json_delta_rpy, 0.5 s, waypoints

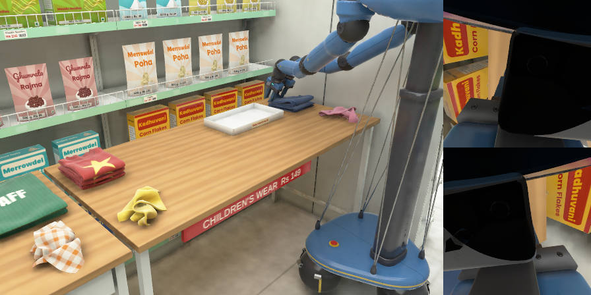R 768 -86 855, 38 13 -91, 90 15 40, 27. L 754 10 854, 41 0 -91, -90 -15 -41, 30. Base. Camera -835 1452 1454, 76 -52 -40, -57 -82 -1

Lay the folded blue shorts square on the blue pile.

{"right": {"position": {"x": 3.9, "y": 0.4, "z": 9.6}, "rotation": {"roll": 0.2, "pitch": -1.2, "yaw": 0.0}}, "left": {"position": {"x": 4.1, "y": 1.0, "z": 11.4}, "rotation": {"roll": 0.2, "pitch": -1.1, "yaw": 0.0}, "grip": 0.31}, "base": {"forward": 0.3, "left": 0.0, "turn_left": 0.0}}
